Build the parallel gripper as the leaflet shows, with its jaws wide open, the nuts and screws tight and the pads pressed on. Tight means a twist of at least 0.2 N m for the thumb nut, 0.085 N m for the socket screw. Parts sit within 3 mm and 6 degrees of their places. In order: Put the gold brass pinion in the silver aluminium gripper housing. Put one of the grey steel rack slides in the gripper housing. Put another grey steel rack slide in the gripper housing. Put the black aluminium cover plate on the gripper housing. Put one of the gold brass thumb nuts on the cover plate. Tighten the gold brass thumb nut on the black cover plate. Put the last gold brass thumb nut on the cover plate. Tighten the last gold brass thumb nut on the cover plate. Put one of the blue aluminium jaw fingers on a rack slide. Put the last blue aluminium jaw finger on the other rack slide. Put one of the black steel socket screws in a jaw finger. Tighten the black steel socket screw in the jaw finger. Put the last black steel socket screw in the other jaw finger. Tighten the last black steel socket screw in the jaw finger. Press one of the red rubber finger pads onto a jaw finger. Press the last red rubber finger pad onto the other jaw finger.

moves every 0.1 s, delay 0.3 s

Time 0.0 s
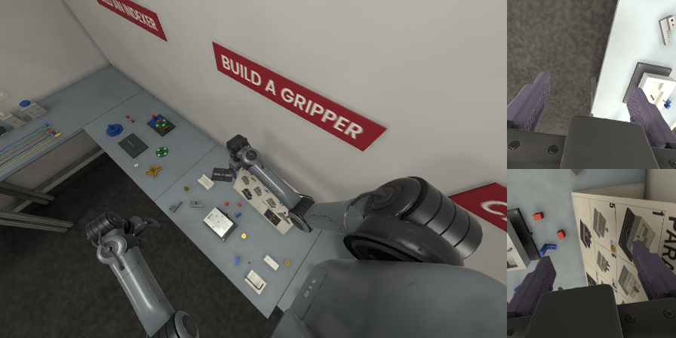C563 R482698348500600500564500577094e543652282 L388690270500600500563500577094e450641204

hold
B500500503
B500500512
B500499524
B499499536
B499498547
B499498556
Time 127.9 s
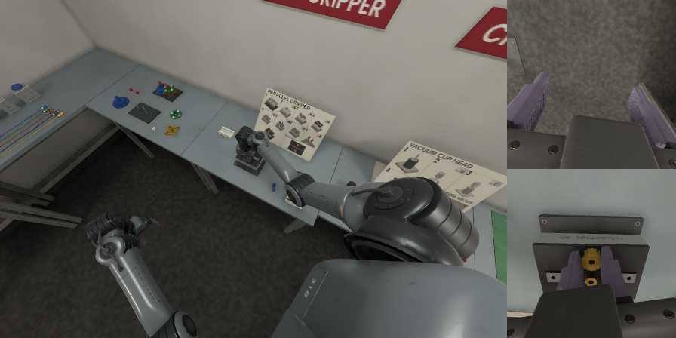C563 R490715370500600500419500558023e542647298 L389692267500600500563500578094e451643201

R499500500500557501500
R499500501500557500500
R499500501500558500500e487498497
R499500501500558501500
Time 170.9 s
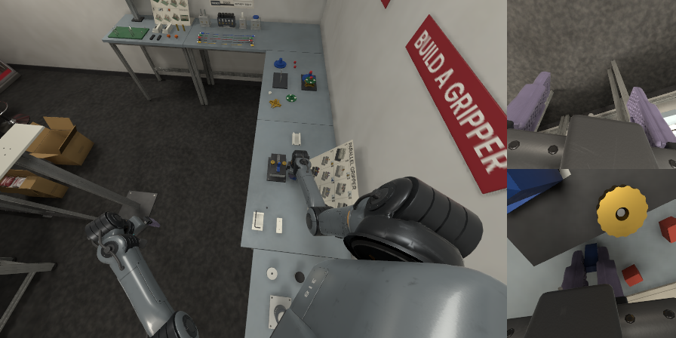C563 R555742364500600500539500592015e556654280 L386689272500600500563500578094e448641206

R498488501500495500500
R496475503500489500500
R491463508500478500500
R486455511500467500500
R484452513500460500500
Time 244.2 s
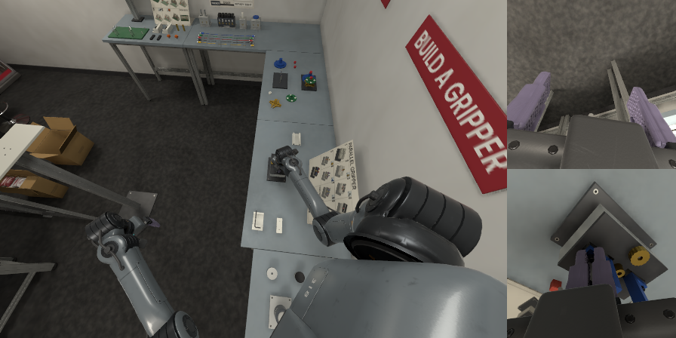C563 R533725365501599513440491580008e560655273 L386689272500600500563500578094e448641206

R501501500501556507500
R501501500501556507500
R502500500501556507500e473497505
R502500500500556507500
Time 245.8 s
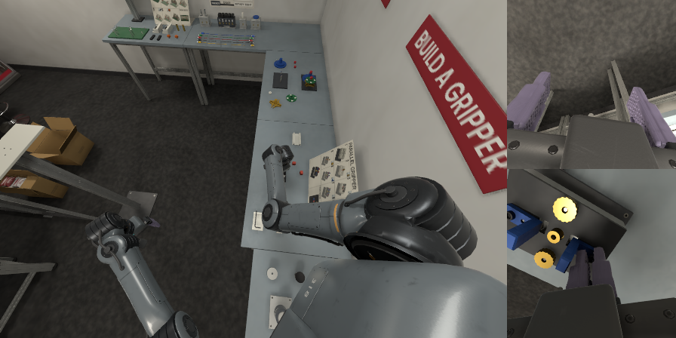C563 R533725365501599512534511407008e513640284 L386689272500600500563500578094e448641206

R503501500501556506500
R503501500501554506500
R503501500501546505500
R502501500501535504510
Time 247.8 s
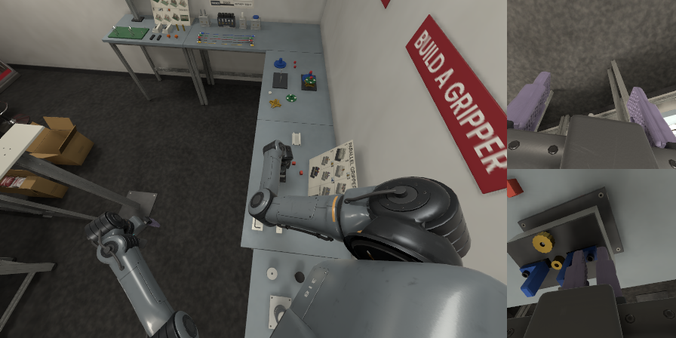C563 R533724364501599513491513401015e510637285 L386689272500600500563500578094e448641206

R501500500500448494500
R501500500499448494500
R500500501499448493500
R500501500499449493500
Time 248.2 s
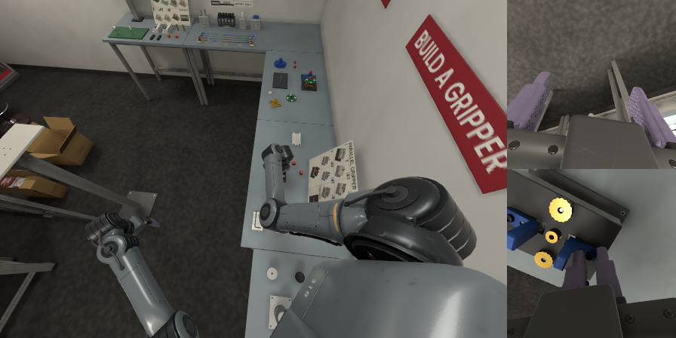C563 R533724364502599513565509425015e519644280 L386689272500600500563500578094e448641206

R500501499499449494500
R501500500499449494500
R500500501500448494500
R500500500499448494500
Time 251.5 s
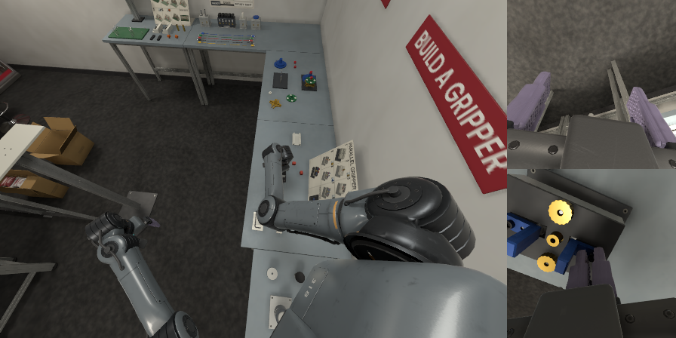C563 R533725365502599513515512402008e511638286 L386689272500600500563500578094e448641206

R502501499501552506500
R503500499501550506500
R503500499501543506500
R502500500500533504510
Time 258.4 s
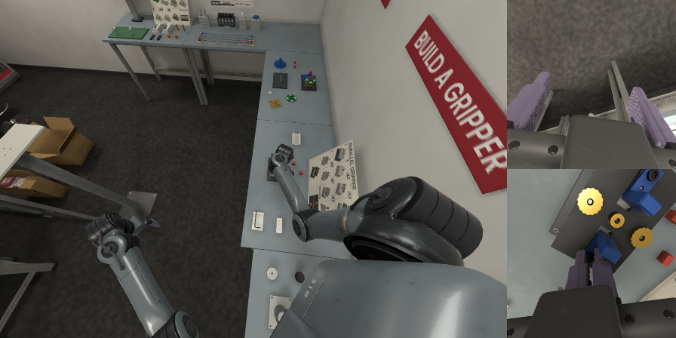C563 R533726365501600504588498547009e542652282 L386689272500600500563500578094e448641206

hold
hold
R501501501501513500500
R501501501501528500500
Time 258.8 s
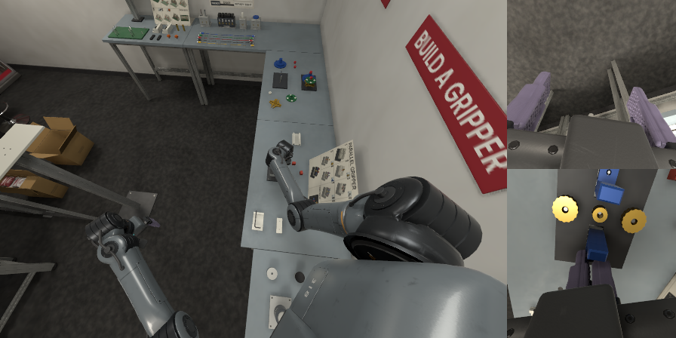C563 R533726365500600500597500524008e540651285 L386689272500600500563500578094e448641206

R501501501500533500500
R501501500500531500500
R501501500500520500500
hold
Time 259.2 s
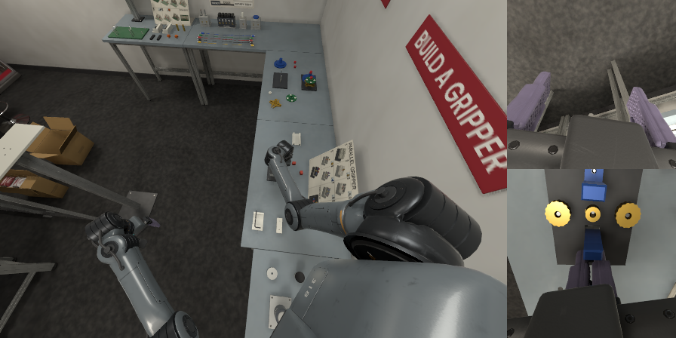C563 R533726365500600500600500491009e535649286 L386689272500600500563500578094e448641206

hold
R501501500500499499510
R501501500500499499507
hold
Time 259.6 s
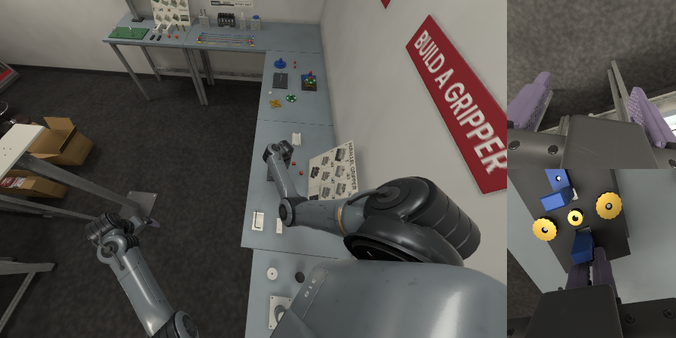C563 R533726365500600500596500473009e532648287 L386689272500600500563500578094e448641206

hold
hold
hold
R500498501
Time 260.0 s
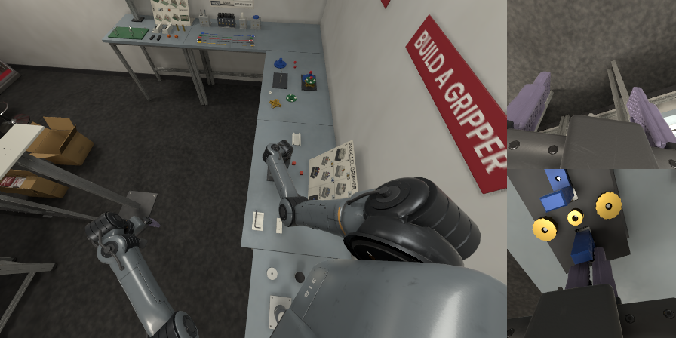C563 R533726365500600500596500473010e532648287 L386689272500600500563500578094e448641206

R500489501
R501478501500500500500
R502468502e537507510
R506466505500499500500e559507515
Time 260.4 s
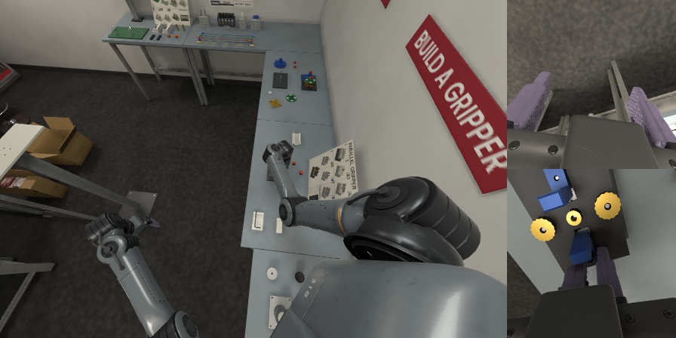C563 R533724365500600500596500474016e533649287 L386689272500600500563500578094e448641206

R520477513499497500500e549503515
R534489524499495501526e523499511
R539502531499494501500e497496512
R539516530500493500500
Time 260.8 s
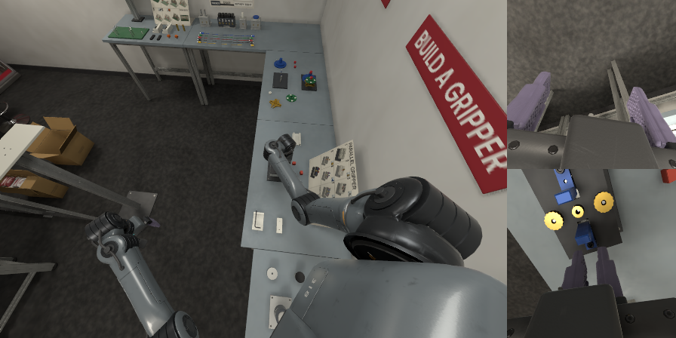C563 R535712367501600501597499475016e552651293 L387689272500600500563500578094e448641206

R535529527500494500500
R531539522500495500500
R524544518501496500500
R518546514501497499500
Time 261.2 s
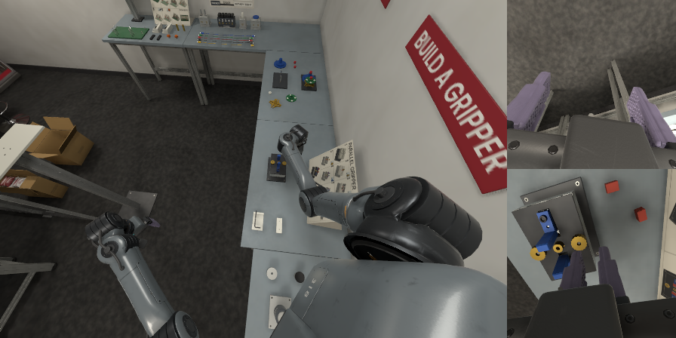C563 R552715380500600499599500483034e547648300 L386689272500600500563500578094e448641206

R512537510501498499500
R508524507502498500500
R504512504
R501504501
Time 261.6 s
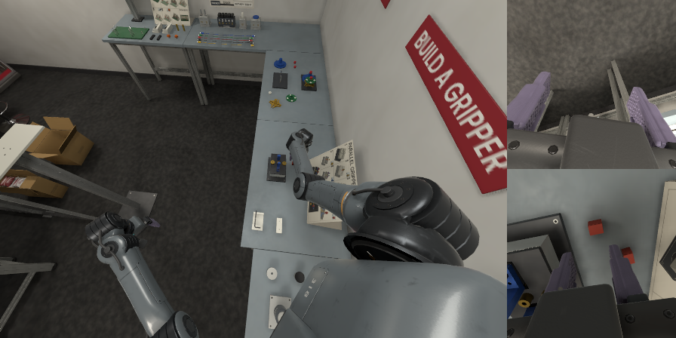C563 R561734387500600499599500489042e547641311 L386689272500600500563500578094e448641206

hold
hold
hold
hold
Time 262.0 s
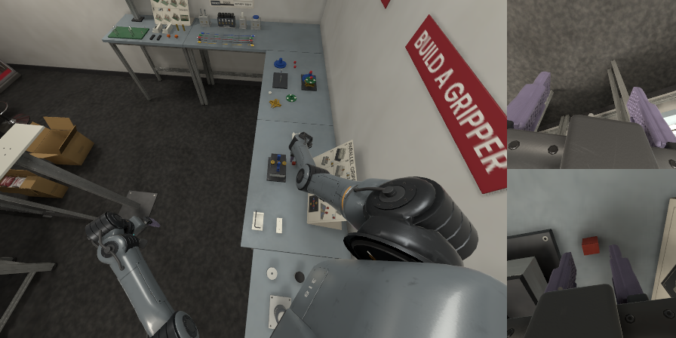C563 R563739388500600500600500490042e548641313 L386689272500600500563500578094e448641206

R500511500500501500500
R500520500
R500520500
R500516501500500500500
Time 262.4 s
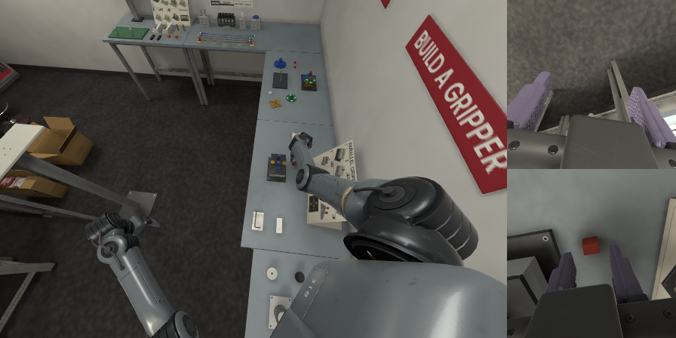C563 R563741388500600500599500489042e549640314 L386689272500600500563500578094e448641206

R500510500
hold
hold
R500500500500500500460
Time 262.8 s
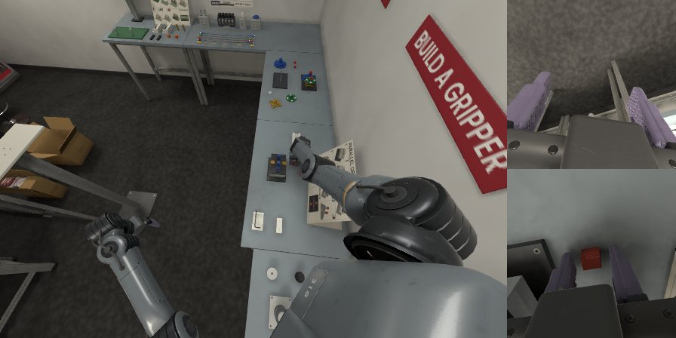C563 R563748388500600500599500489042e554635321 L386689272500600500563500578094e448641206

R500500500500500500460
R500499500500500500460
hold
R500500500500500500466
hold
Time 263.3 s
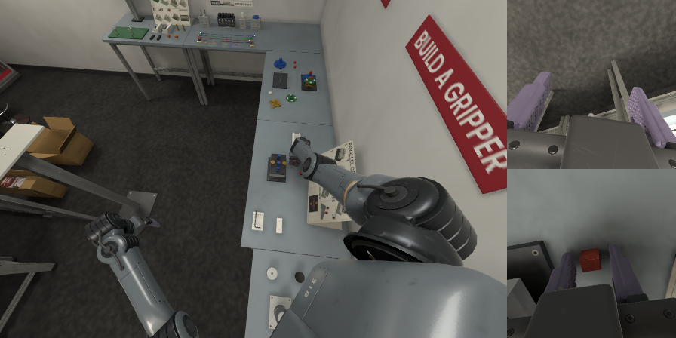C563 R563748388500600500599500489041e553635321 L386689272500600500563500578094e448641206

hold
hold
hold
hold
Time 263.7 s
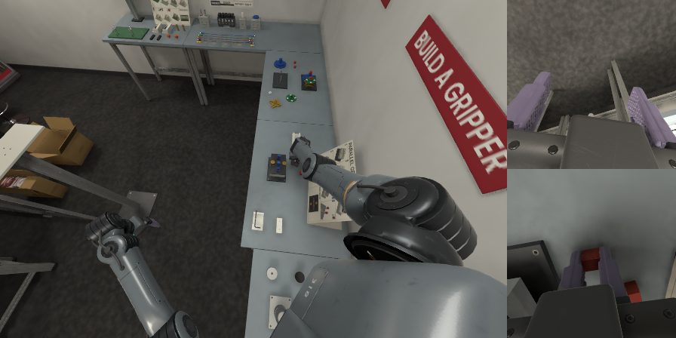C563 R563748388500600500599500489020e553635321 L386689272500600500563500578094e448641206

hold
R498490499
R494478497
R486468491
R481459488
R478455487
R476456487e494510478
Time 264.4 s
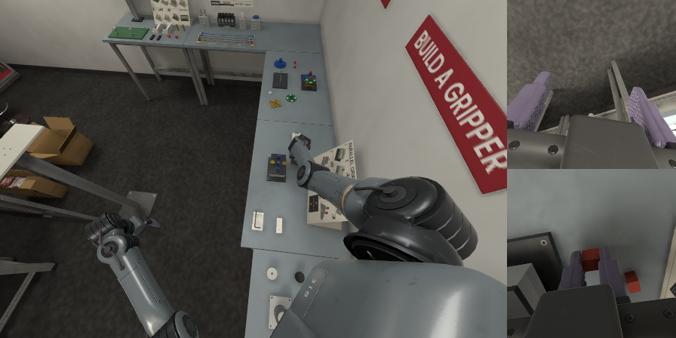C563 R560739387500600501599500489020e546641311 L386689272500600500563500578094e448641206

R472459485
R468463483
R465472480499501500500
R464481479e521508487
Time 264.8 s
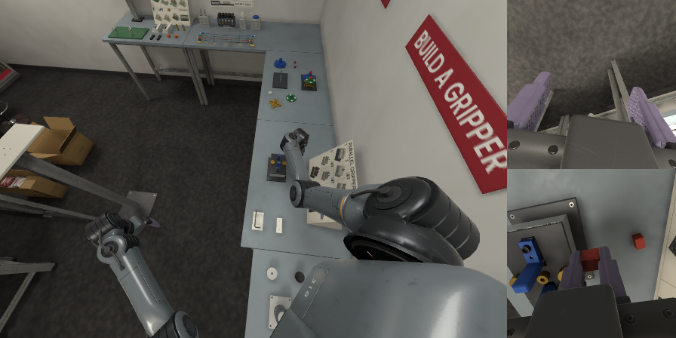C563 R548718380500600501599500489020e543647300 L386689272500600500563500578094e448641206

R472494483e513507486
R484504489e499504490
R491504496
hold
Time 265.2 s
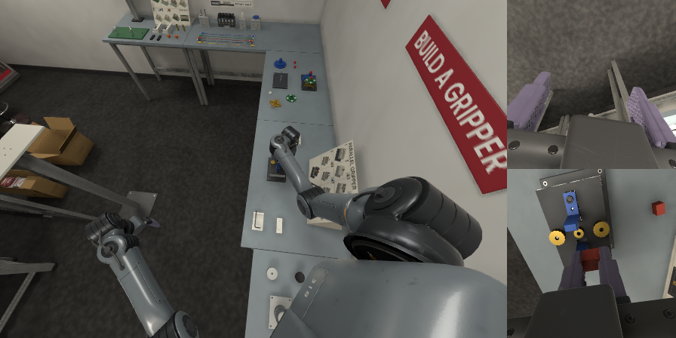C563 R536711373501600501599499488020e550650294 L386689272500600500563500578094e448641206

hold
hold
hold
R500501500
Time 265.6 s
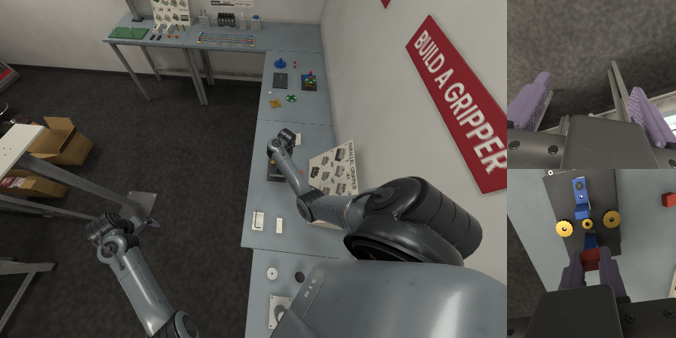C563 R534712372500600500599500488021e549650293 L386689272500600500563500578094e448641206

R500502500
R499504501501501500500
R499504501501502500500
R499503500
R501502500
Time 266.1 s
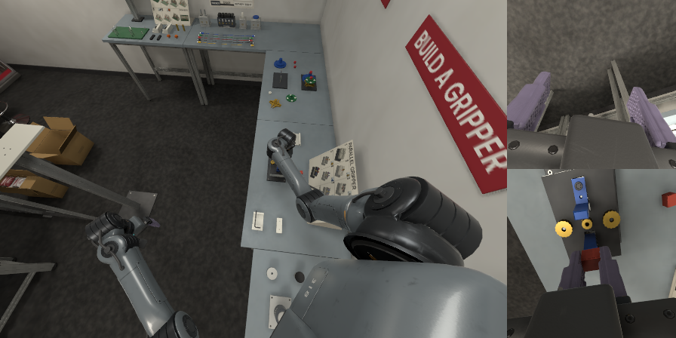C563 R533713372500600501599500487021e547650292 L386689272500600500563500578094e448641206

R500502500
R500503500
R500504500
R500504500
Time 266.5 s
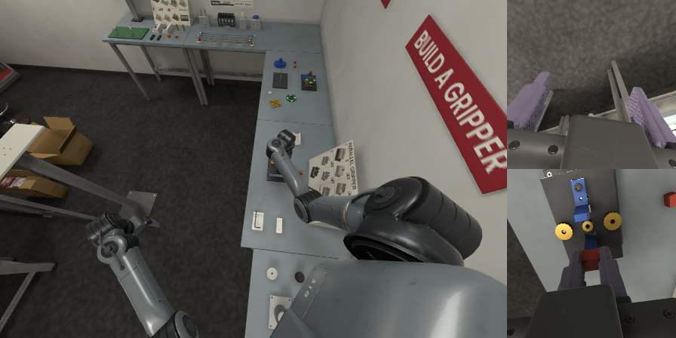C563 R533714372500600501599500486021e546650292 L386689272500600500563500578094e448641206

R500503500
hold
hold
hold
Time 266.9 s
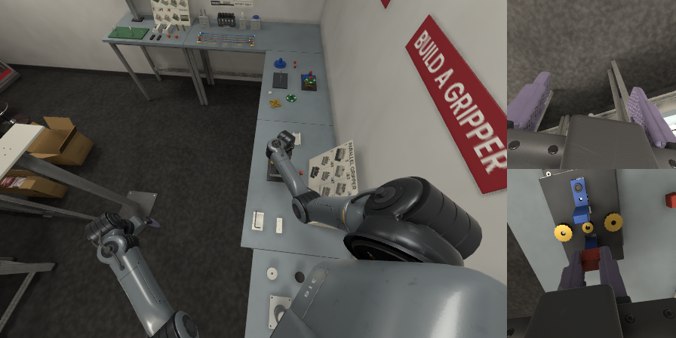C563 R533716372500600501599500486021e544650291 L386689272500600500563500578094e448641206

R500504500
R500507500
R500508500
R500507500
R500507500
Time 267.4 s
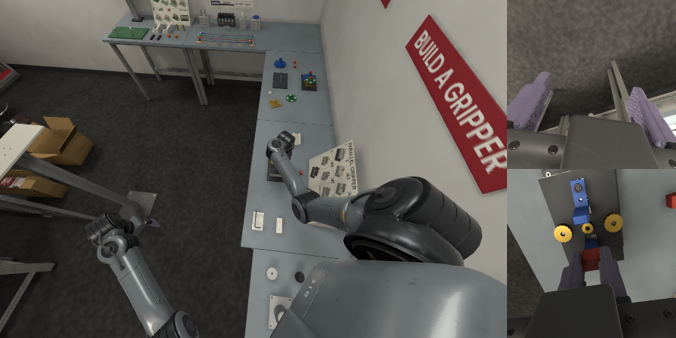C563 R533717372500600501599500486021e543650291 L386689272500600500563500578094e448641206

R500509499
R501509499
R501509499
R501505499
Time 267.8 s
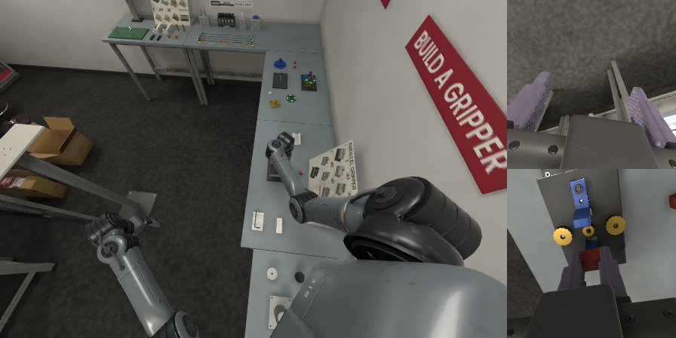C563 R533719372500600501599500486021e542650291 L386689272500600500563500578094e448641206

R501501499
R501500498
R500499498
R500498498
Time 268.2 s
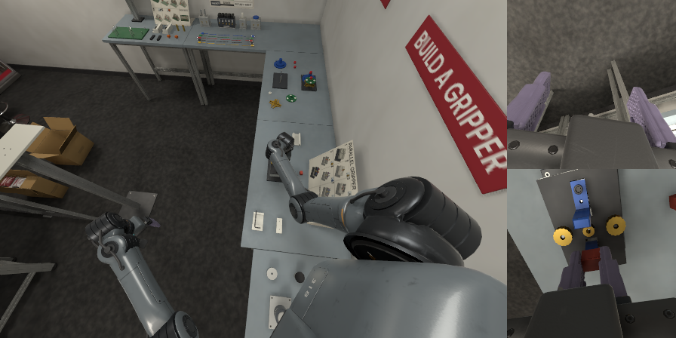C563 R533719372500600501599500486021e542650291 L386689272500600500563500578094e448641206

R500496500
R501496500
hold
hold
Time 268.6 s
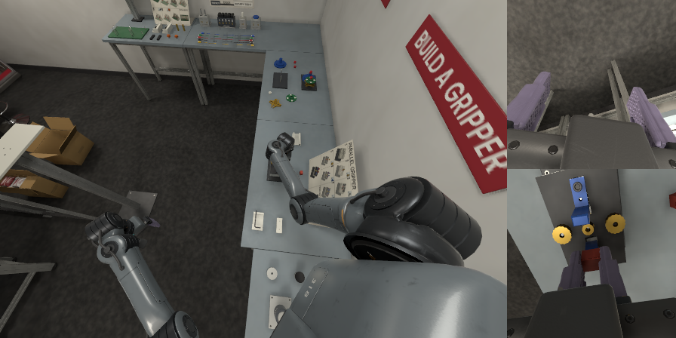C563 R533718371500600501599500486021e542650290 L386689272500600500563500578094e448641206

R500499500
R500501500500500500512
hold
hold
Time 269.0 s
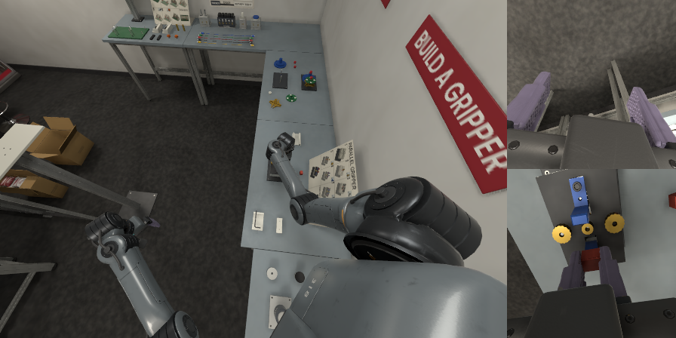C563 R533718371500600501599500486021e542650290 L386689272500600500563500578094e448641206

hold
R500500499
R500501499
R500499500
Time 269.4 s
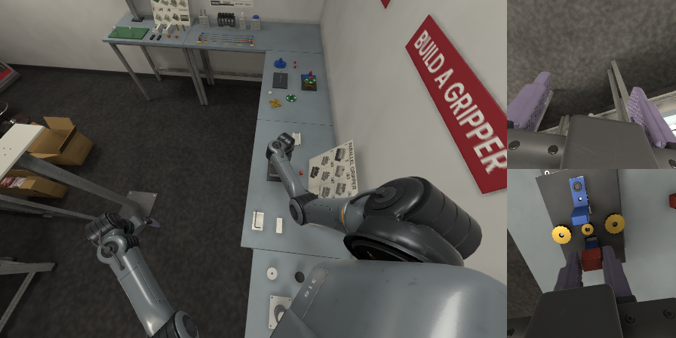C563 R533718371500600502599500486033e542650290 L386689272500600500563500578094e448641206

R501488501
R504479500499504500500
R520484500499520500500e525502505
R536496500500537500509e518502500
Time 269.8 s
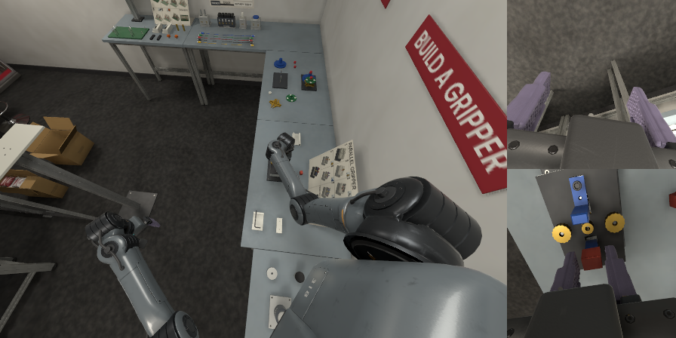C563 R534715371500600501599500486033e544650290 L386689272500600500563500578094e448641206

R544510499500544501500
R542522500500544501500
R539532500499541500500
R539538498499540500500
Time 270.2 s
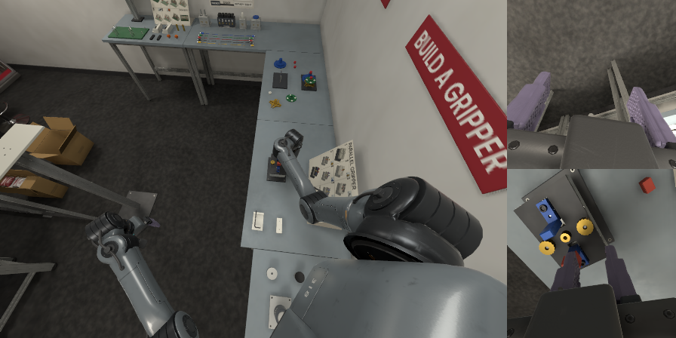C563 R547714371500600501582501443033e550651291 L387689272500600500563500578094e448641206

R538540498500539500500
R535539498500536499500
R526529500500528499500
R517519500500519500500
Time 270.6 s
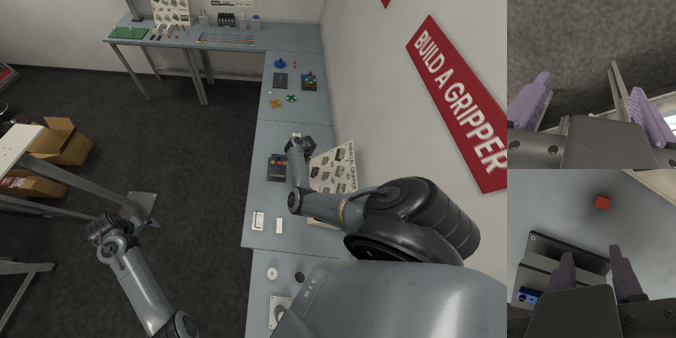C563 R564730371499600500534500406042e539647297 L386689272500600500563500578094e448641206

R509510501500509500500
R503503500500503499500
hold
R499500500
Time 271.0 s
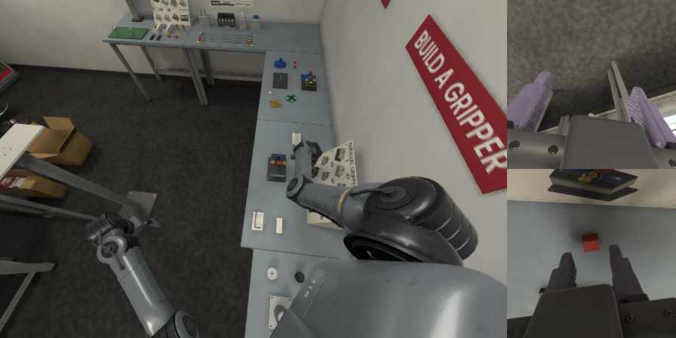C563 R573739371499600499503499400042e540644304 L386689272500600500563500578094e448641206

hold
hold
R500510500
R500520500
R500521500
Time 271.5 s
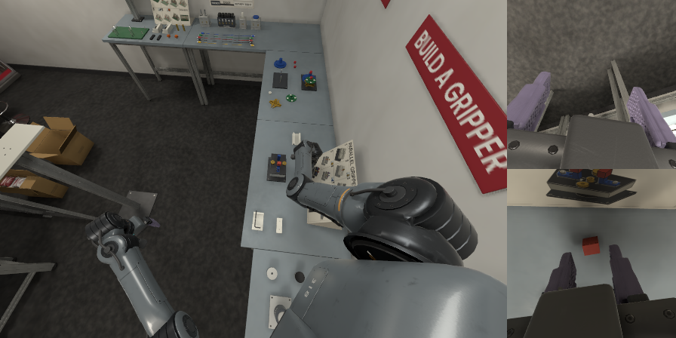C563 R573739371500600500503499400042e540644304 L386689272500600500563500578094e448641206

R500516501501500500500
R500509501
hold
hold
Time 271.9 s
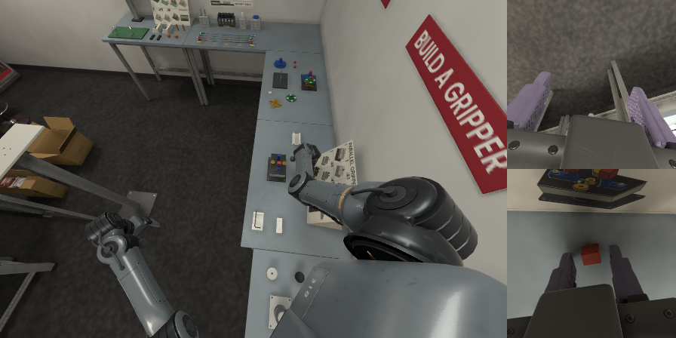C563 R573747371500600500503500400042e543643307 L386689272500600500563500578094e448641206

R500500500500500500460
R500500499500500500460
R500500500500500500460
hold
R500500500500500500461
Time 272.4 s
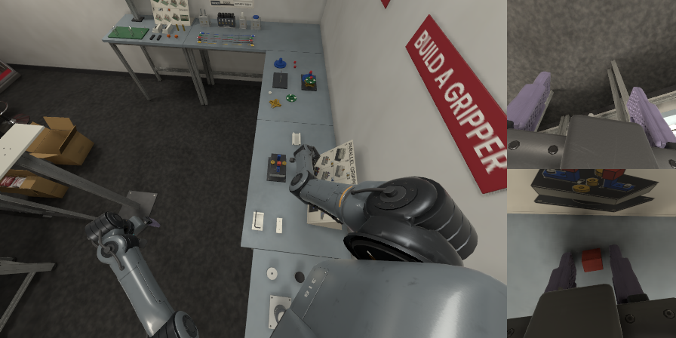C563 R573748371500600500503500400042e543643307 L386689272500600500563500578094e448641206

hold
hold
hold
hold
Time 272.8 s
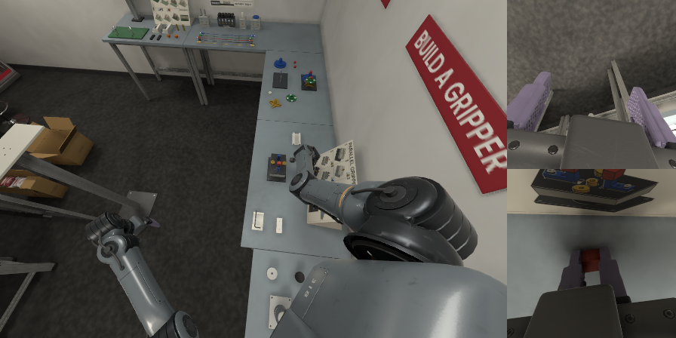C563 R573748371500600500503500400020e543643307 L386689272500600500563500578094e448641206

hold
R494488502500507500500
R487475505500516500500
R476466509500530500500
R468460512500542500500
R463457513499548500500
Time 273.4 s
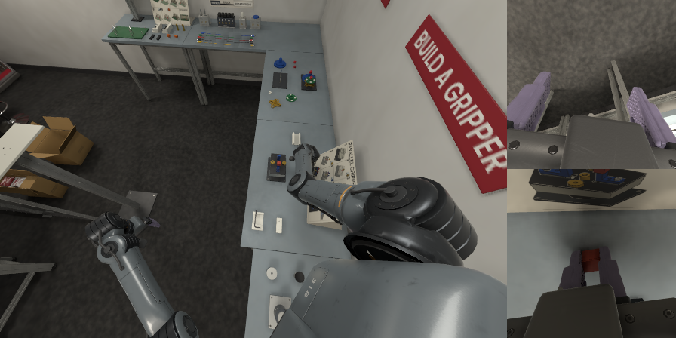C563 R570743372500600500491500400020e539642307 L386689272500600500563500578094e448641206

R462456513499550500500
R463457513499551500500
R462460513499551501500
R462470513499550500500
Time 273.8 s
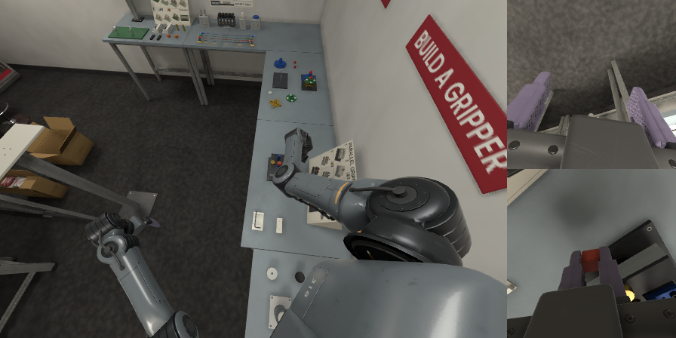C563 R555725377500600501430501429020e524633312 L386689272500600500563500578094e448641206

R465481512499547500500
R474494508500535500500
R484503505500521500500
R493505502500510500500
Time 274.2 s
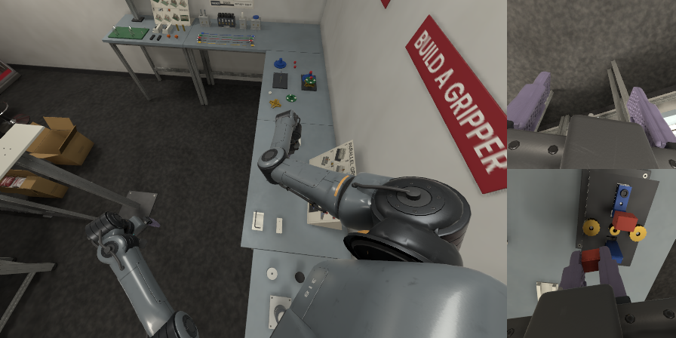C563 R539711382500600500400500497020e512619318 L386689272500600500563500578094e448641206

hold
hold
hold
hold
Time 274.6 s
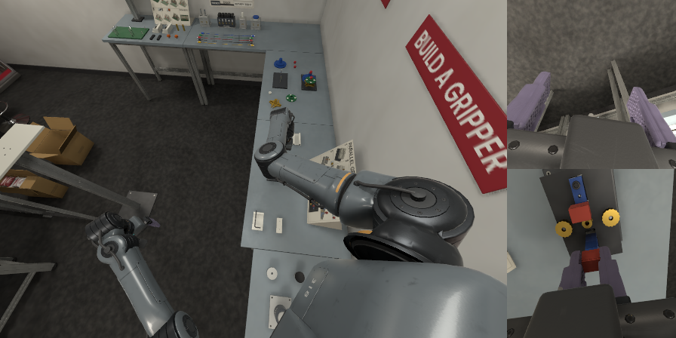C563 R535712384500600500401500516020e511617320 L386689272500600500563500578094e448641206

R500502499
R500503499499500500500
R499504499
R500503500
R500503500
hold
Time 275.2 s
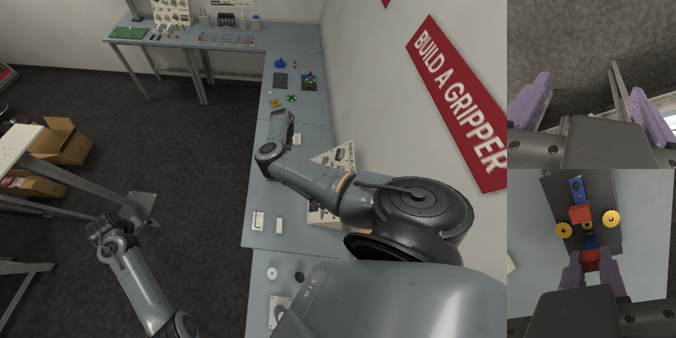C563 R534713384500600499401500516021e512617320 L386689272500600500563500578094e448641206

R500503500
R500504500
R500504500
R500503500
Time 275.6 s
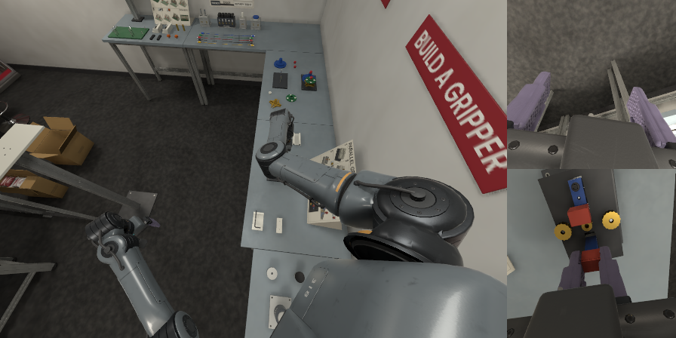C563 R534714384500600499401500516021e512617320 L386689272500600500563500578094e448641206

R500502500
hold
hold
R500503500
